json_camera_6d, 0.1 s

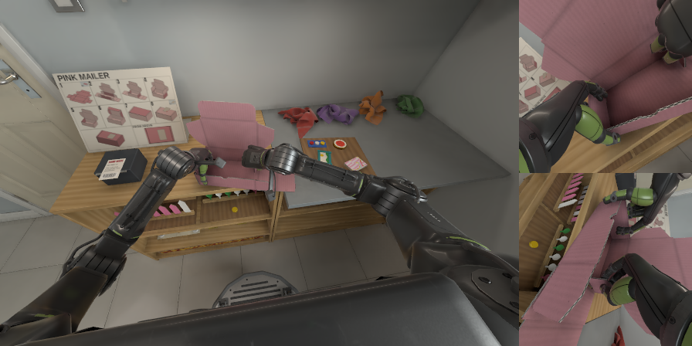R -11 -35 661, 15 2 99, -97 -19 15, 0, tips 14 44 121, 22 56 124, 1 55 123, -10 43 56, -22 42 51. L -194 -10 641, -2 53 85, 2 85 -53, 79, tips 15 1 124, 24 -93 125, 7 -93 126, -10 -40 64, -21 -39 59. Base. Head -8 52. Camera 542, 0 -62 -79
{"right": {"position": [-0.011, -0.035, 0.661], "rotation": [-0.192, 0.981, 0.013, -0.970, -0.191, 0.153], "gripper": 0.000, "thumb": [0.014, 0.044, 0.121], "index": [0.022, 0.056, 0.124], "middle": [0.001, 0.055, 0.123], "ring": [-0.010, 0.043, 0.056], "little": [-0.022, 0.042, 0.051]}, "left": {"position": [-0.194, -0.010, 0.641], "rotation": [1.000, -0.002, 0.026, 0.016, 0.848, -0.530], "gripper": 0.079, "thumb": [0.015, 0.001, 0.124], "index": [0.024, -0.093, 0.125], "middle": [0.007, -0.093, 0.126], "ring": [-0.010, -0.040, 0.064], "little": [-0.021, -0.039, 0.059]}, "base": [0.000, 0.000, 0.000], "head": [-0.141, 0.906]}

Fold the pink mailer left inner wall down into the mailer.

{"right": {"position": [-0.012, -0.035, 0.661], "rotation": [-0.192, 0.981, 0.013, -0.969, -0.192, 0.153], "gripper": 0.000, "thumb": [0.021, 0.075, 0.102], "index": [0.020, 0.039, 0.116], "middle": [0.005, 0.040, 0.114], "ring": [-0.010, 0.044, 0.055], "little": [-0.021, 0.041, 0.051]}, "left": {"position": [-0.196, -0.002, 0.650], "rotation": [0.996, 0.010, 0.084, 0.037, 0.843, -0.537], "gripper": 0.075, "thumb": [0.016, -0.005, 0.125], "index": [0.024, -0.093, 0.125], "middle": [0.005, -0.095, 0.126], "ring": [-0.010, -0.040, 0.068], "little": [-0.021, -0.040, 0.059]}, "base": [0.000, 0.000, 0.000], "head": [-0.141, 0.906]}
